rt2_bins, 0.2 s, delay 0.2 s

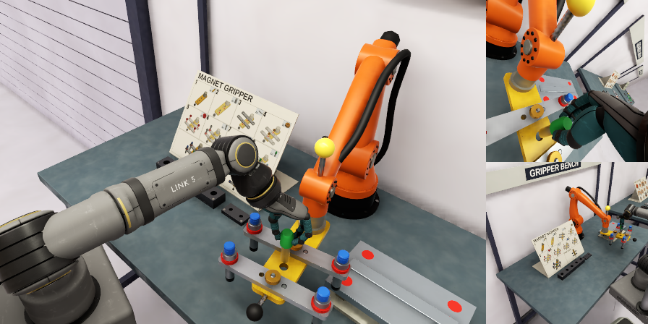R 464 -228 227, -2 0 -100, 77 -64 -1, 18, tips 13 21 105, 19 53 105, 3 52 105. Base. Camera 105 -602 782, 45 67 -60, 83 -55 1

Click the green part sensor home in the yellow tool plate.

0 128 128 128 128 128 128 243 128 128 128 128 128 128 128 128 128 128 128 128
